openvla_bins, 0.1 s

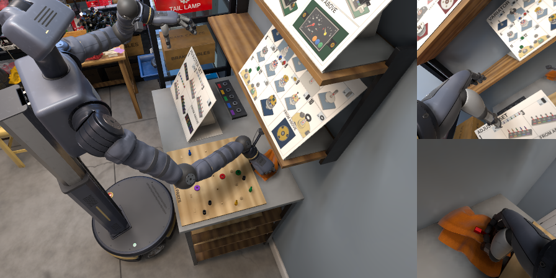R 283 136 1231, 26 34 90, 70 58 -42, 0, tips 18 37 106, 19 54 108, 7 44 65, -10 43 58, -22 41 52. L -108 -400 1016, 40 46 79, -89 41 21, 96, tips 15 12 123, 21 -106 124, 4 -106 125, -13 -107 122, -28 -104 102. Base. Camera 1082, -1 -58 -81

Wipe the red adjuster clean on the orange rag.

129 128 128 128 128 128 1 128 128 128 128 128 128 128 128 128 128 128 128 128 128 128 128 128 128 128 128 128 255 128 128 128 128 128 128 128 128 128 128 128 128 128 128 128 128 128 128
